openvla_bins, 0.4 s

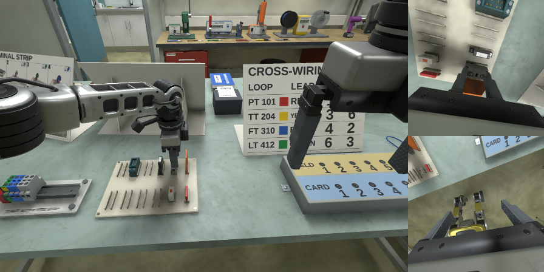R 168 26 232, 0 80 60, 100 4 -5, 110. L -87 67 602, 0 80 60, -6 -60 79, 37. Base. Camera 468, 0 -80 -60

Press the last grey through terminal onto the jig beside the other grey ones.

128 128 128 128 128 128 255 115 94 96 128 128 128 63 128 128 128
